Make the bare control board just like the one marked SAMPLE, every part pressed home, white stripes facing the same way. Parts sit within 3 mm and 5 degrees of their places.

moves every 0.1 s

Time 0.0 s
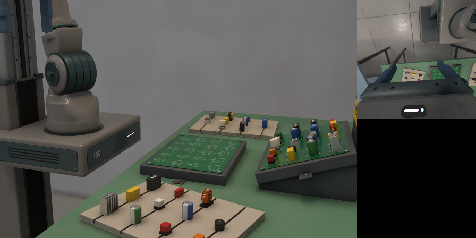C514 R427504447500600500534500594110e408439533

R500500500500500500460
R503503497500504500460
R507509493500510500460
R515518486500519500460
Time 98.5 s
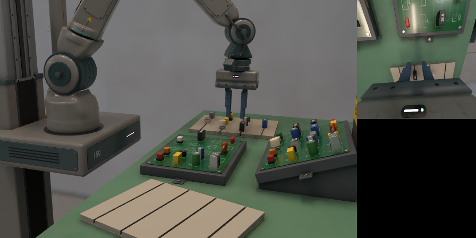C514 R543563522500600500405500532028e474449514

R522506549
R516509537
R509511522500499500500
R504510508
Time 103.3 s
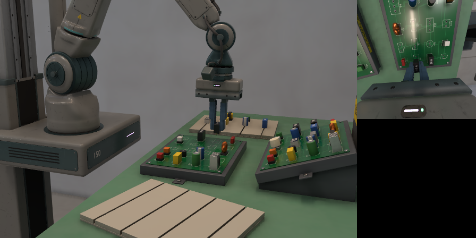C514 R527566497500600500406499534013e465446507

R500512499
R499510500
R499508500
R500507500
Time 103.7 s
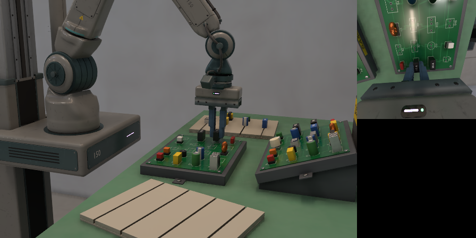C514 R526570496500600500406500534013e468448506

R500506500
R500504500
hold
R500503500500500500500
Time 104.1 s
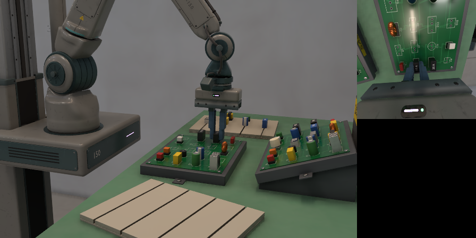C514 R526571496500600500406500534013e468448506

hold
hold
R500500500
hold
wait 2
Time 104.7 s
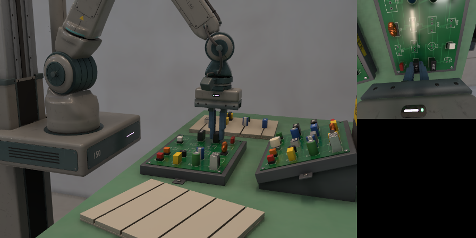C514 R526571496500600500406500534013e468448506

R500500500500500500515
R500500500500500500506
hold
hold
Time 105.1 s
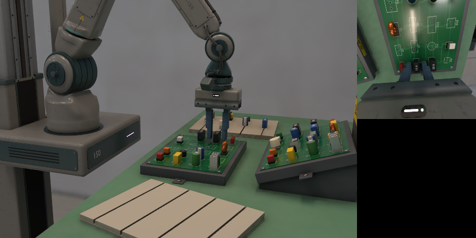C514 R526571496500600500406500534028e468448506

hold
hold
R500497500
R500489500
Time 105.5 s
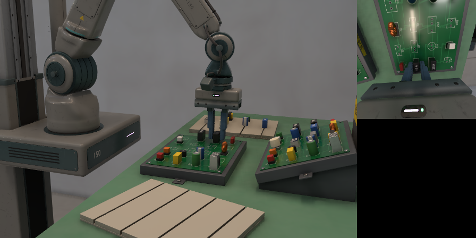C514 R526571496500600500406500534019e468448506

R503482505
R509478519
R516481533500500500509
R520489543
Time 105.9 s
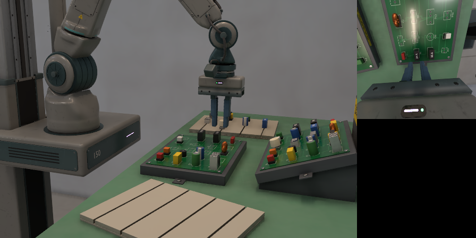C514 R530563503500600500406500534027e465446510

R521496546
R522500547
R522500548500499500500
R522500548
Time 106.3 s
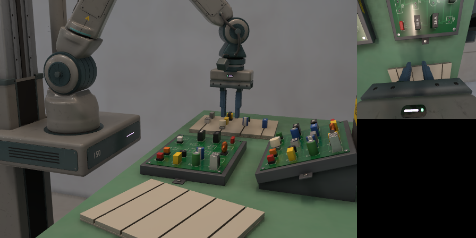C514 R539562522500600500406500533028e472448515

R522500548
R522500547501499500500
R523500547
R522501547500499500500
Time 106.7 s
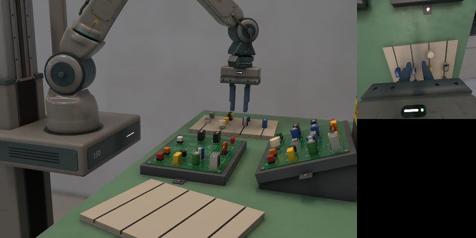C514 R548562541500600500405500532028e480453522

R522502548
R521504547
R519506540
R513509528
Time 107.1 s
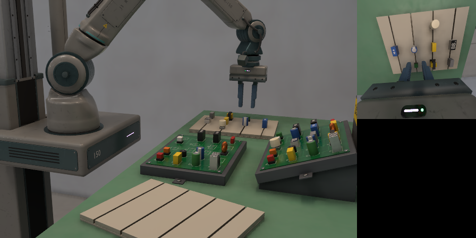C514 R557564560500600500405500532028e489459530

R507510515
R503509505
R501507501
R500504500500499500500
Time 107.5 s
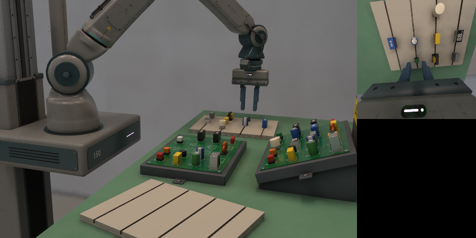C514 R559567564500600500405500532028e492462532

hold
R500500499
hold
hold
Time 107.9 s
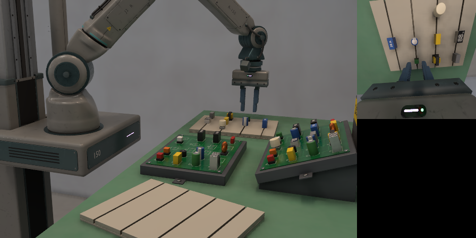C514 R559568563500600500405500531028e492462532

hold
R499507500
R499514500
R500516500
